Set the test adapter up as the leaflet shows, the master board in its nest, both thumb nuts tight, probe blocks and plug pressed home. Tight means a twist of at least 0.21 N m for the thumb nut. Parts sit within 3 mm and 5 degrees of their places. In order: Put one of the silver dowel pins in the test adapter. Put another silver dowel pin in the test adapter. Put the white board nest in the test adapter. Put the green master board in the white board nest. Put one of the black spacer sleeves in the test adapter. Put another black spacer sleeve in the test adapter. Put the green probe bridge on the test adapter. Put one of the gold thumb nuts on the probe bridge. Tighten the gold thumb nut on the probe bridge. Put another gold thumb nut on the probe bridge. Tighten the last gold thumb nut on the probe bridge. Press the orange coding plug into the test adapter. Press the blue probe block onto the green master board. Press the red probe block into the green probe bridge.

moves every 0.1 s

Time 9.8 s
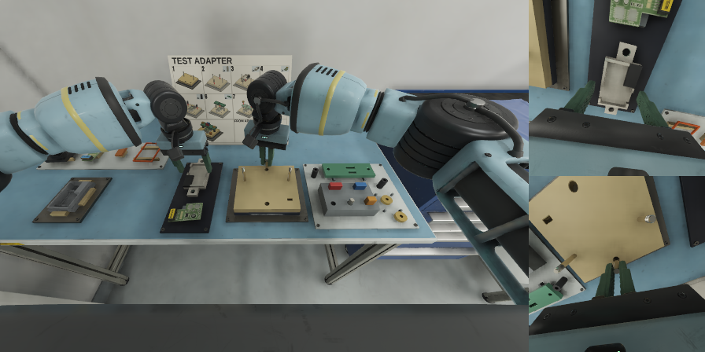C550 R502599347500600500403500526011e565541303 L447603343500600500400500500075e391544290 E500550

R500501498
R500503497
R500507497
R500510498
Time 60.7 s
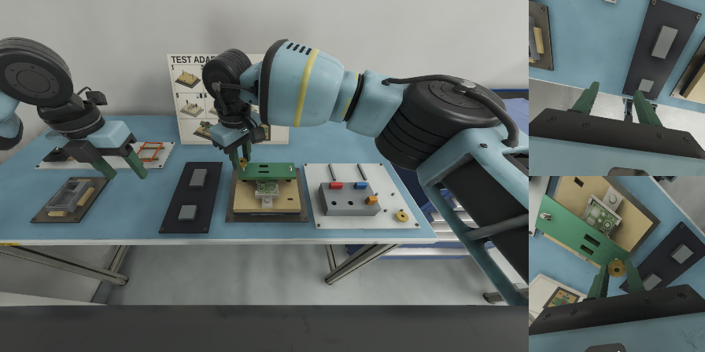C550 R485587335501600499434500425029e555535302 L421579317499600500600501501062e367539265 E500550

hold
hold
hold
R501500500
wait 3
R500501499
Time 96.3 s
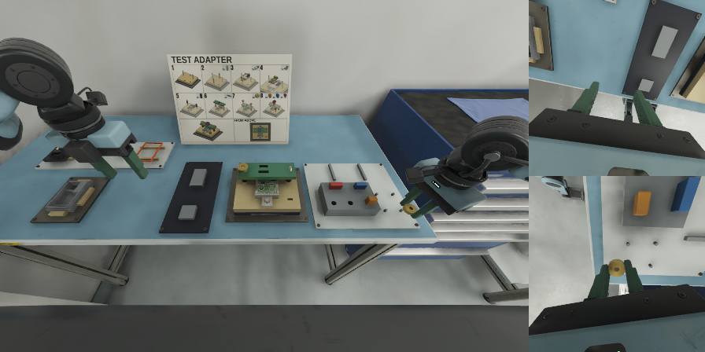C550 R592600308500600501473499596027e641541248 L421579317499600500600501501062e367538265 E500550

R471474511499479499500
R461487515500464499500e483489536
R452493517500457500500e476490542
R446493518500455501500e471493545
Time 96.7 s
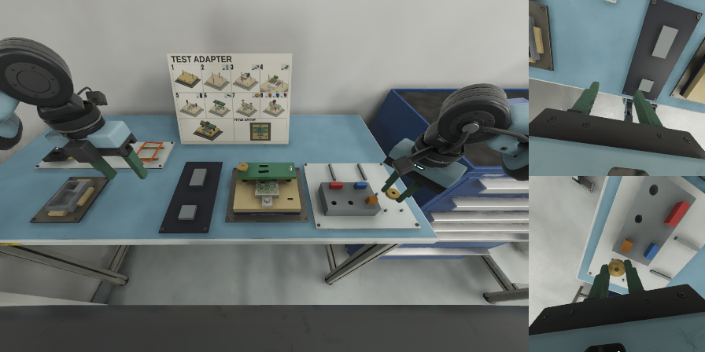C550 R576592314501600500432500573027e634537263 L421580317499600500600501501062e367538265 E500550

R444494519500455501500e466493545
R444494519500456500500e461494544
R443491520501456500500e458492540
R444494519500455500500
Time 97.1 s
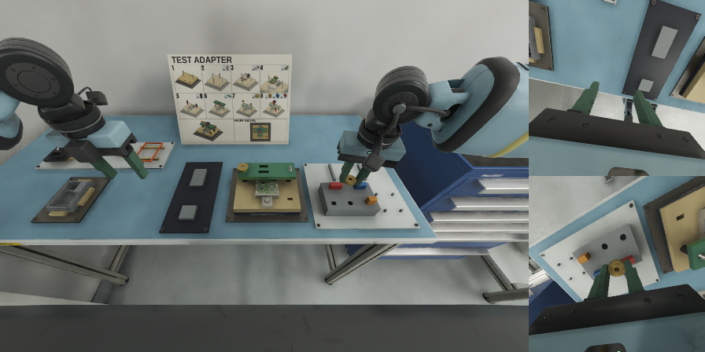C550 R551589322500600500401500514027e617534282 L421580318499600500600501501062e367538265 E500550

R444494520500455501500
R446495520500456501500
R450493519501459500500
R455493516501463500500
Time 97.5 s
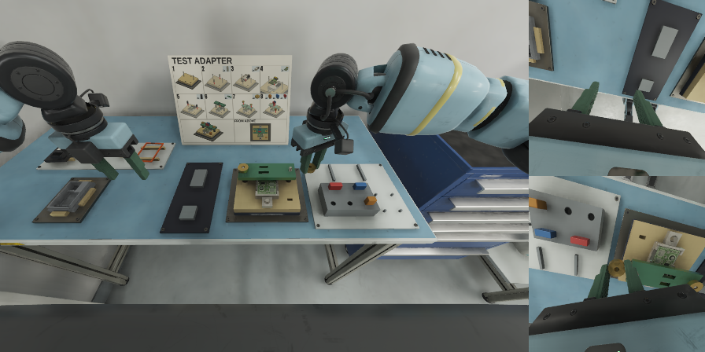C550 R527587331500600499414500450027e596534296 L421581318499600500600501501062e367538265 E500550

R469499511501474501500
R484506506501486501500
R494506503500494500500
R499502501500498500500
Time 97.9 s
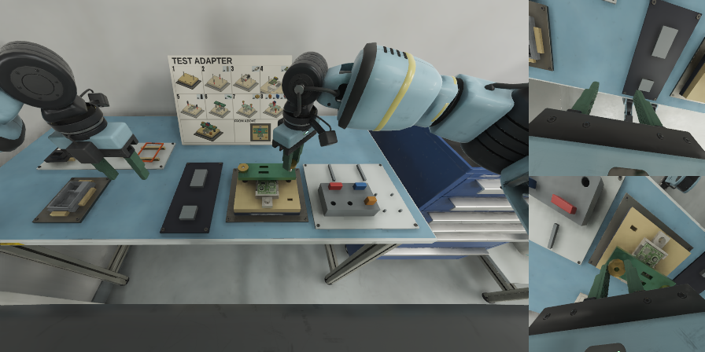C550 R518588335500600500430500428027e587535299 L421580318499600500600501501062e367538265 E500550

R500500500
hold
hold
R501501501
R501503501500500499500
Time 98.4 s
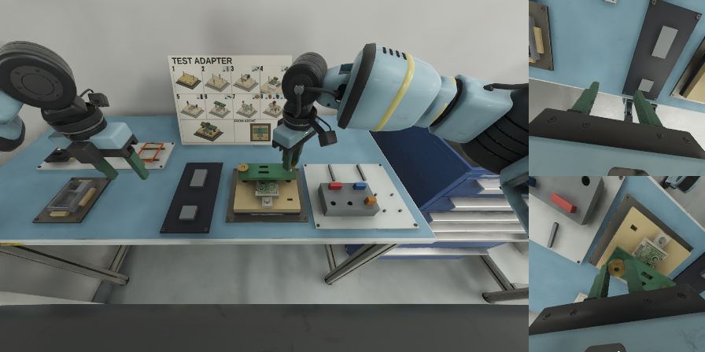C550 R518588335500600500430500428027e587536299 L421580318499600500600501501062e367538265 E500550

R500506501
R500509501
R500508501e500501500
R501506501e501499500
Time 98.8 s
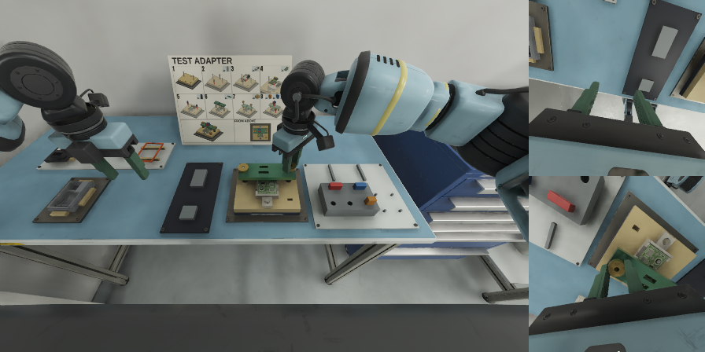C550 R518592335500600500430500428027e586537299 L421581318499600500600501501062e367538265 E500550

hold
R500503501500500500500
hold
hold
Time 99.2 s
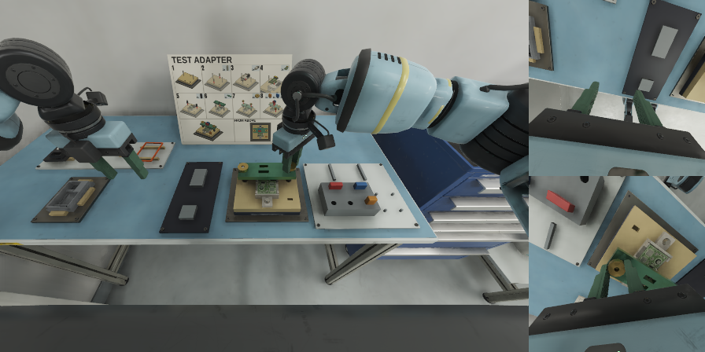C550 R518591335500600500430500428027e586535299 L421580318499600500600501501062e367538265 E500550

R500503501500524500500
R500503500500548500500
R501503500500557500500
R501503500500558500500
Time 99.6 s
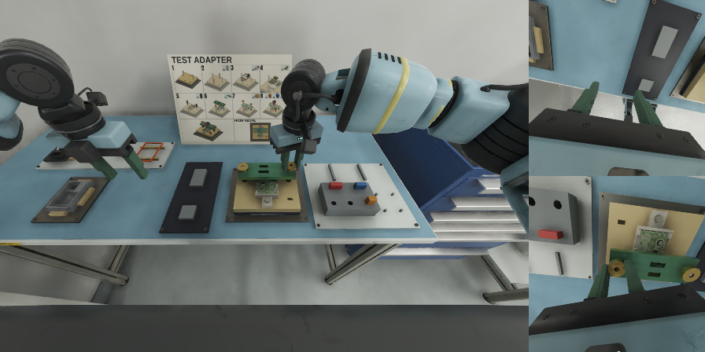C550 R518591335500600500403500477027e587535299 L421580318499600500600501501062e367538265 E500550

R501503500500558500500e501496499
R501503500500558500500e501495499
R501503500500558500500e500497500
R501503500500557500500e500498500
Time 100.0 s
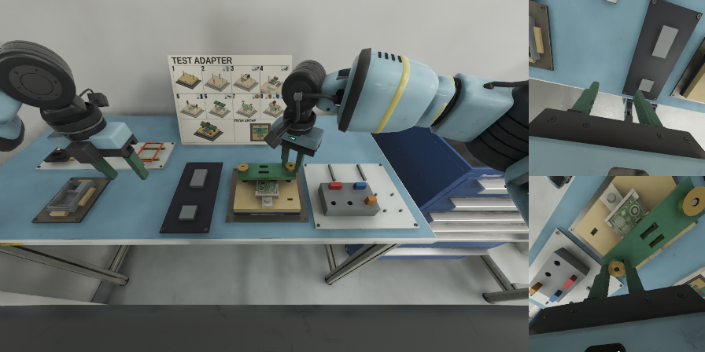C550 R519591335500600500420500560027e587534299 L421580318499600500600501501062e367538265 E500550

R501503500500557500500
R501503500500558500500
R501503500500558499500
R501504500500558499500
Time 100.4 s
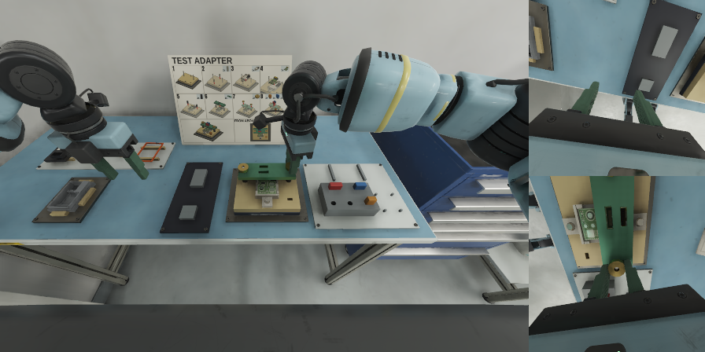C550 R519591335500600500494500600027e587533299 L421580318499600500600501501062e367538265 E500550

R501504500500557500500e499495500
R501504500500557500500
R501504500500558499500
R501504500500558500500
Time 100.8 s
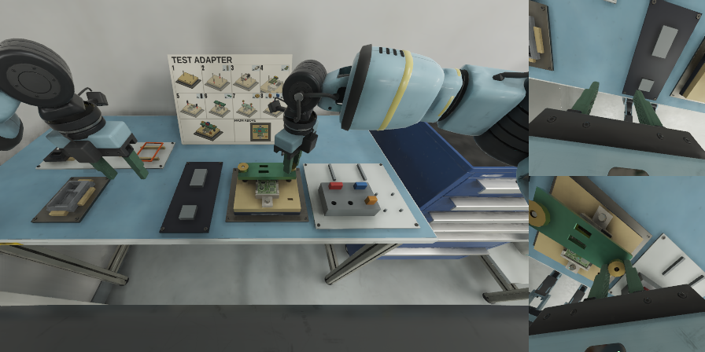C550 R519591335500600500573500569027e587530299 L422580318500600500600500501062e367538265 E500550

R501503500500557500500
R501503500500558499500e497494500
R500503500499558500500e497493500
R500504500499557500500e497494500
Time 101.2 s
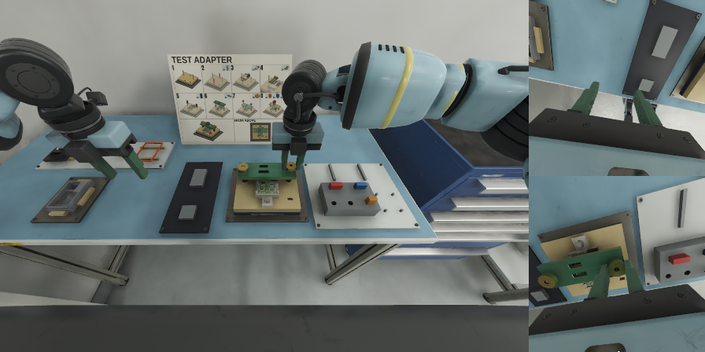C550 R518591334500600500599500489027e586527298 L421579317499600500600500501062e367538265 E500550

R500503500500558499500
R500503500500558500500
R500503501500558500500
R500503501499557500500
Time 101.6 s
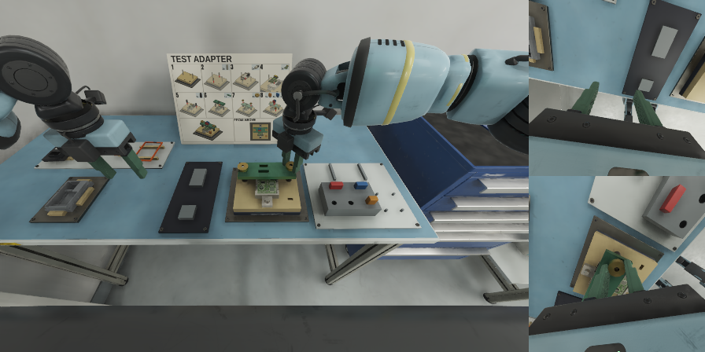C550 R518590334500600500556500417027e585524298 L421579317499600500600501501062e367538265 E500550

R500504501500558500500
R500504501500554500500
R500504500499533500500
R500504500500512500500
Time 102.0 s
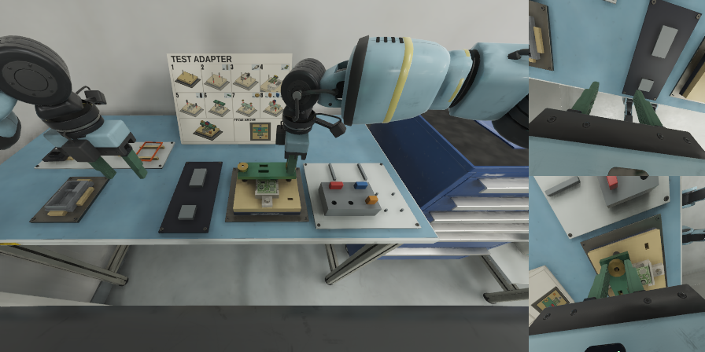C550 R518590334500600500488500401027e585523298 L421579317499600500600501501062e367538265 E500550

hold
hold
R500504500499500500515
R500504500499500500510
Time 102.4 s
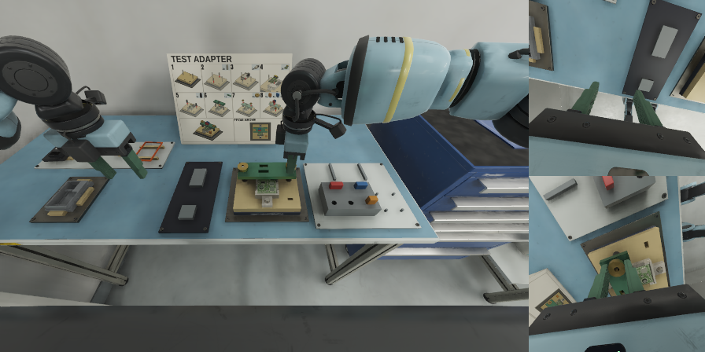C550 R518591334500600500486500401033e585523298 L421579317499600500600501501062e367538265 E500550

hold
hold
R500499500501496500500
R501499500500476500500e500499500
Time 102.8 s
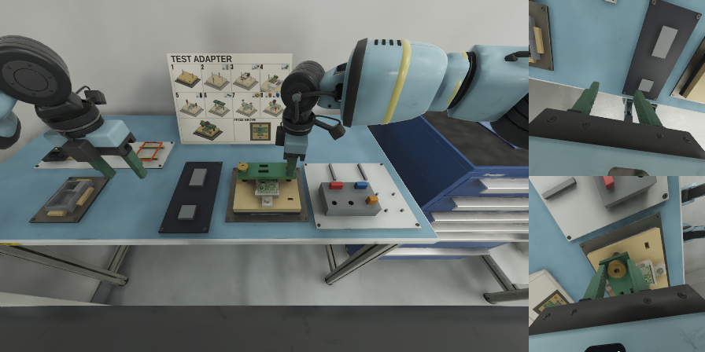C550 R518591334500600500488500401037e585523297 L421579317499600500600501501062e367538265 E500550

R501500500500456500500
R501500500500447500500
R501501499500445500500
R500499500500444500500
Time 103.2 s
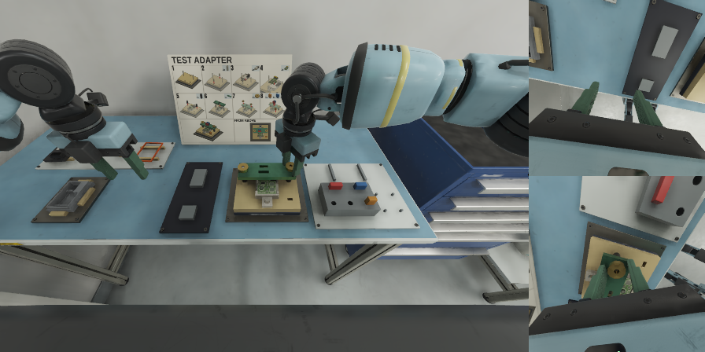C550 R518592334500600500559500419037e586526298 L421580318499600500600501501062e367538265 E500550

R500500500500444500500
R499500501500444500500e500505501
R500500500500445500500e501502500
R500499500500444500500e501502500
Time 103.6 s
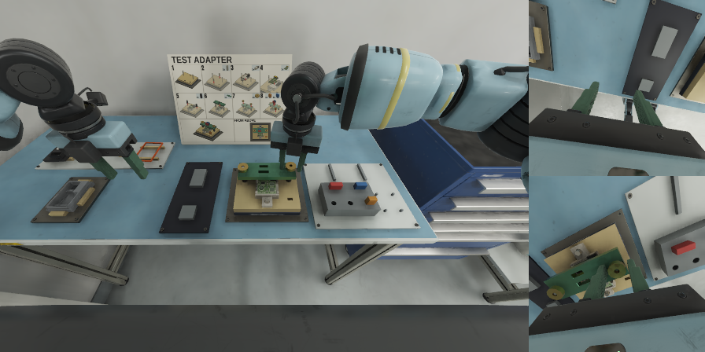C550 R518592334500600500600500490037e586528298 L421580317499600500600501501062e367538265 E500550

R500500500500445500500
R500500500500445500500
R500500500500444500500
R500500500500444500500
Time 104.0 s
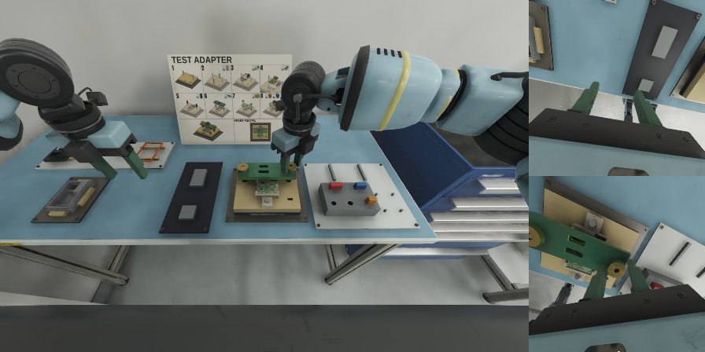C550 R519591335500600500573500568037e586531299 L421580318499600500600501501062e367538265 E500550

R500501500500445500500
R500500500500444500500e501502500
R501500500500445500500e500501500
R500500500500445500500e501503500
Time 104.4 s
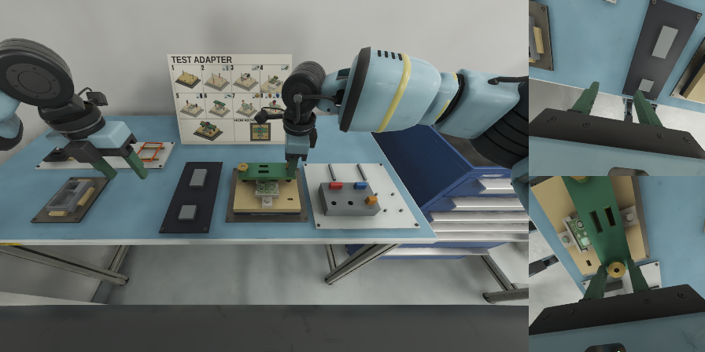C550 R519592335500600500498500600037e587533299 L421580318499600500600501501062e367538265 E500550

R500500500499444500500e499503501
R500501500499444500500
R499498501500445500500
R500500500500445500500
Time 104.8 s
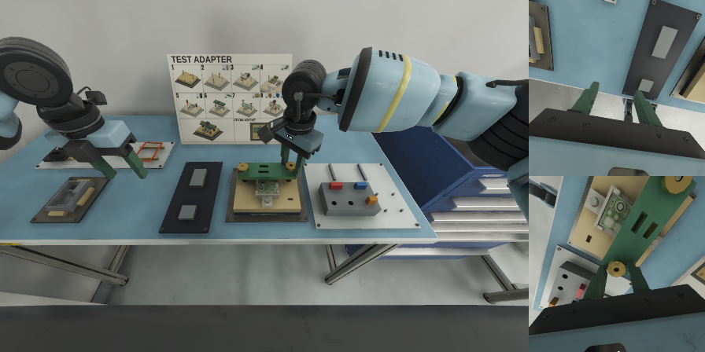C550 R519591335500600500424500565037e587534299 L421579317499600500600501501062e367538265 E500550

R500500499500444500500
R500500500500444500500e500501500
R500500500500445500500
R500500500500445500500
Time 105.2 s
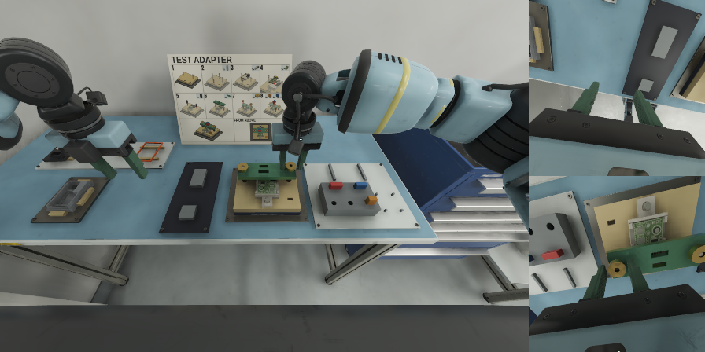C550 R518591335500600500401500486037e587535299 L421580317499600500600501501062e367538265 E500550

R500500500500448500463
R500500500500468500500
R500500500500489500500
hold
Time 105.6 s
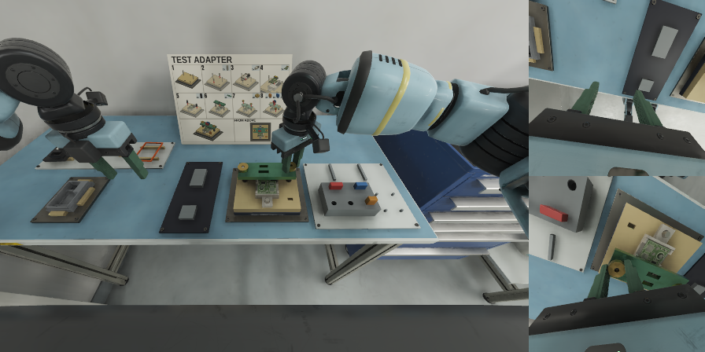C550 R518591335500600500420500440027e587536299 L421580317499600500600501501062e367538265 E500550

R500500500500504500500
R500500500500524500500
R500500500500545500500e499495500
R500500500500554500500e499494500
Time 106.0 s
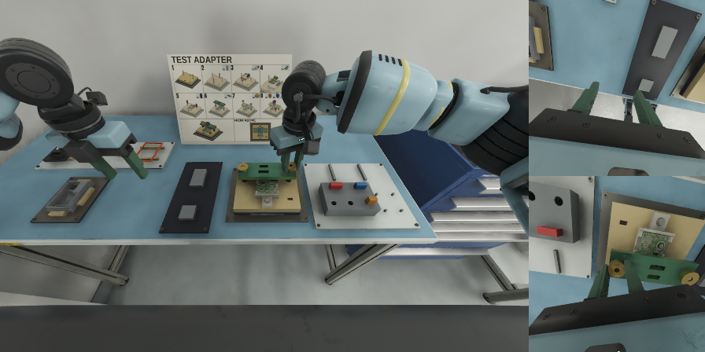C550 R518591335500600500404500471027e587535299 L421580317499600500600501501062e367538265 E500550

R500500501500555500500e499496500
R500500500500556500500e499497500
R500500500500556500500e499497500
R500500500500556500500e499496500
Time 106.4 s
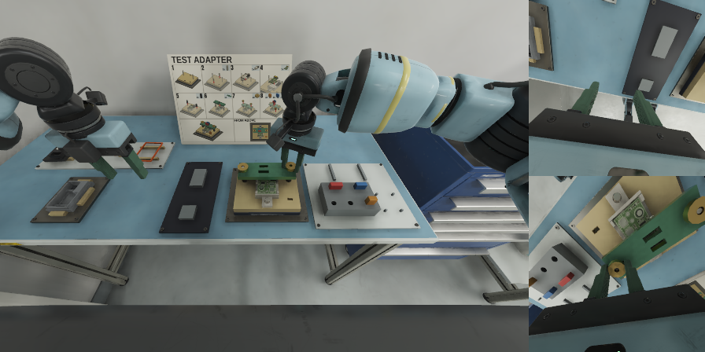C550 R518591335500600500415500553027e587534299 L421579317499600500600501501062e367538265 E500550

R500500500500556500500
R500500500500556500500
R500500500500556500500
R500500500500555500500
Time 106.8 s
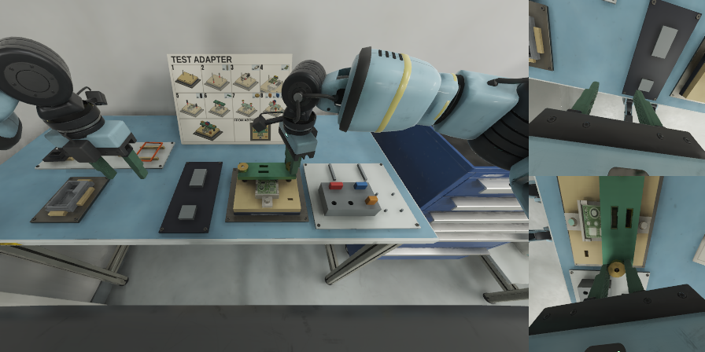C550 R519591334500600500484500599027e587532299 L421579317499600500600501501062e367538265 E500550

R500500500500555500500e500494499
R500500500500556500500e499493499
R500500500500556500500e500495499
R500500500500556500500e499497500
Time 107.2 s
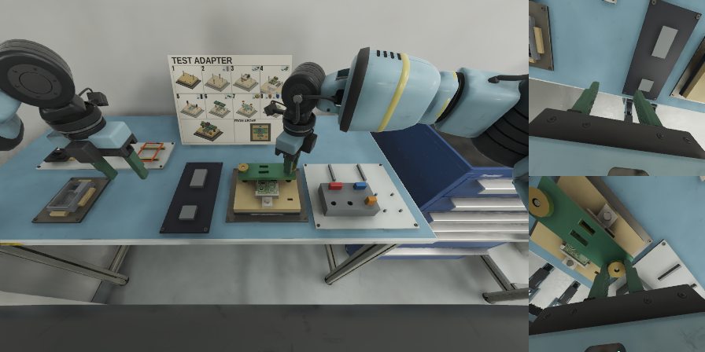C550 R519592335500600500563500577027e587531299 L421580318499600500600501501062e367538265 E500550

R500500500500556500500e499496500
R500500500500556500500e499493499
R500501500500556500500
R500500500500555500500
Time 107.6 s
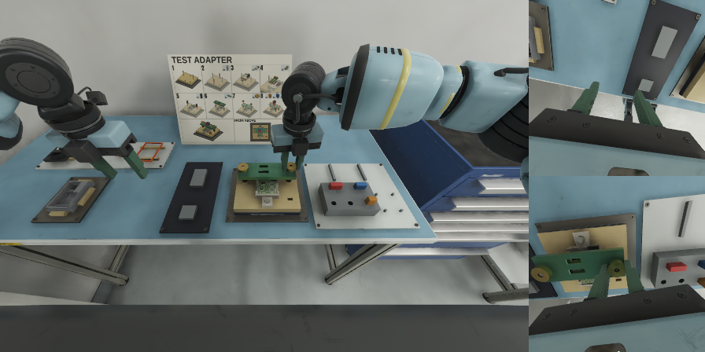C550 R518592334500600500600500503027e586529298 L422580318499600500600501501062e367538265 E500550

R500500500500555500500
R500500500500556500500
R500500500500556500500
R500500500500556500500e498491499
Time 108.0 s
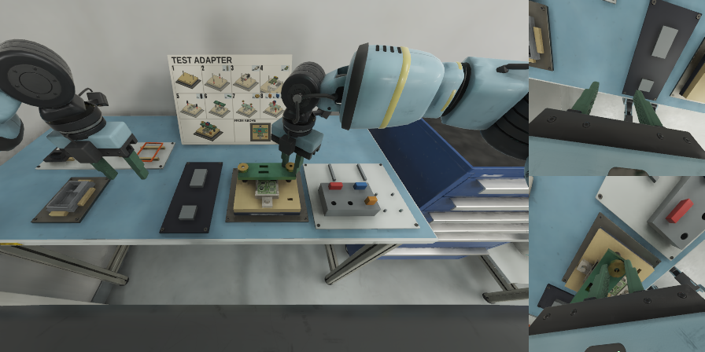C550 R518592334500600500569500427027e586527298 L421580318499600500600501501062e367538265 E500550

R500500500500556500500
R500500500500556500500
R500500500500552500500
R500500500500532500500
